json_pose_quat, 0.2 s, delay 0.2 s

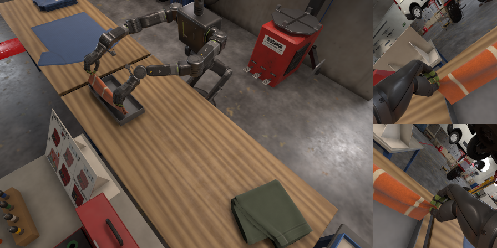R 776 -152 153, 25 -5 -97, 97 7 25, 5, tips 16 39 123, 21 59 125, 4 58 125, -12 54 122, -28 56 109. L 770 176 152, 25 1 -97, -97 2 -25, 1, tips 16 -43 122, 21 -59 125, 4 -58 124, -12 -53 122, -28 -56 109. Base. Camera 1051 1012 1095, -42 -42 -81, -76 65 6
{"right": {"position": [0.776, -0.152, 0.153], "rotation": [0.108, 0.680, 0.722, 0.070], "gripper": 0.005, "thumb": [0.016, 0.039, 0.123], "index": [0.021, 0.059, 0.125], "middle": [0.004, 0.058, 0.125], "ring": [-0.012, 0.054, 0.122], "little": [-0.028, 0.056, 0.109]}, "left": {"position": [0.770, 0.176, 0.152], "rotation": [0.093, -0.695, 0.707, -0.087], "gripper": 0.001, "thumb": [0.016, -0.043, 0.122], "index": [0.021, -0.059, 0.125], "middle": [0.004, -0.058, 0.124], "ring": [-0.012, -0.053, 0.122], "little": [-0.028, -0.056, 0.109]}, "base": [0.000, 0.000, 0.000]}

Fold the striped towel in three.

{"right": {"position": [0.790, -0.151, 0.131], "rotation": [0.115, 0.679, 0.721, 0.077], "gripper": 0.000, "thumb": [0.017, 0.049, 0.119], "index": [0.020, 0.051, 0.122], "middle": [0.004, 0.056, 0.124], "little": [-0.028, 0.055, 0.109]}, "left": {"position": [0.784, 0.177, 0.131], "rotation": [0.100, -0.694, 0.707, -0.094], "gripper": 0.000, "thumb": [0.016, -0.051, 0.119], "index": [0.020, -0.051, 0.123], "middle": [0.004, -0.058, 0.123]}}
